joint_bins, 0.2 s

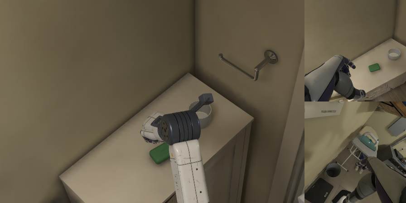R joints -12 115 18 111 95 -54 34, 518 -389 258, 0 0 -100, 100 0 0, 96, tips 15 -12 123, 21 106 124, 4 106 125, -13 107 122, -28 104 102. L joints 68 69 -32 109 83 -94 33, 504 346 299, -4 -16 -99, -100 7 3, 47, tips 15 -4 125, 16 -88 126, 6 -44 73, -10 -40 66, -22 -39 59. Torso joints 633. Camera -30 877 1396, 46 -42 -78, -74 -67 -7

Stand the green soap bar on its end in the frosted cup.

128 128 128 128 127 128 128 255 128 128 128 128 128 128 128 128 128 128 128 128 128 128 128 105 122 132 112 132 153 113 118 128 127 128 128 129 128 128 128 129 128 128 128 129 128 128 129
